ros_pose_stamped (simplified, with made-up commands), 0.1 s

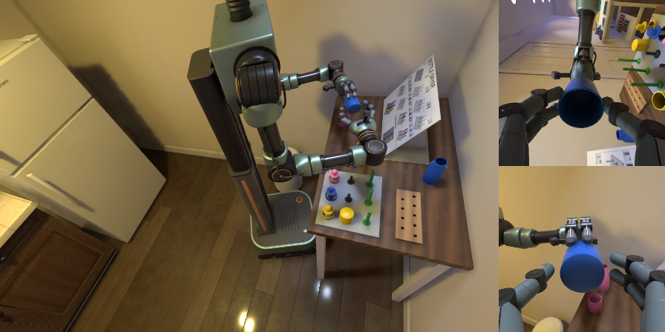R 401 -10 298, 1 100 1, 100 -1 0, 68, tips 0 -43 145, 12 42 146, -12 42 146. L 399 29 298, 0 -100 0, 0 0 -100, 45, tips 0 31 145, 12 -30 146, -12 -32 147. Base. Camera 111 -768 994, -16 62 -77, 97 -4 -23
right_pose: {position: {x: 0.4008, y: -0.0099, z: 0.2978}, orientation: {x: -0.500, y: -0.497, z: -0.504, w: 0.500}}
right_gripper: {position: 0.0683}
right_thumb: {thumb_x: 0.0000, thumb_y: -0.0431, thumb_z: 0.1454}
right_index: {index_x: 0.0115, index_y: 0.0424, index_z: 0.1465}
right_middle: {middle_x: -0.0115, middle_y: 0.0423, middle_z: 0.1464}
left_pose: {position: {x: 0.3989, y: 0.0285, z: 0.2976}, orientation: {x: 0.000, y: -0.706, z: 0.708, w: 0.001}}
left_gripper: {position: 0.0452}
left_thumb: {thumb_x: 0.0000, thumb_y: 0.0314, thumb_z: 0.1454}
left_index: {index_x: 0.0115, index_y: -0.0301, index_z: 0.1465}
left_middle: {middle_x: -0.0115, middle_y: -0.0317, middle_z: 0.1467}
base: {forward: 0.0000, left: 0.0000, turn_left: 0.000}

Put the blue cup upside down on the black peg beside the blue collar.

right_pose: {position: {x: 0.4007, y: -0.0103, z: 0.2978}, orientation: {x: -0.500, y: -0.497, z: -0.504, w: 0.500}}
right_gripper: {position: 0.0587}
right_thumb: {thumb_x: 0.0000, thumb_y: -0.0386, thumb_z: 0.1454}
right_index: {index_x: 0.0115, index_y: 0.0379, index_z: 0.1465}
right_middle: {middle_x: -0.0115, middle_y: 0.0378, middle_z: 0.1463}
left_pose: {position: {x: 0.3988, y: 0.0284, z: 0.2976}, orientation: {x: 0.000, y: -0.706, z: 0.708, w: 0.001}}
left_gripper: {position: 0.0306}
left_thumb: {thumb_x: 0.0000, thumb_y: 0.0183, thumb_z: 0.1424}
left_index: {index_x: 0.0115, index_y: -0.0204, index_z: 0.1445}
left_middle: {middle_x: -0.0115, middle_y: -0.0198, middle_z: 0.1445}
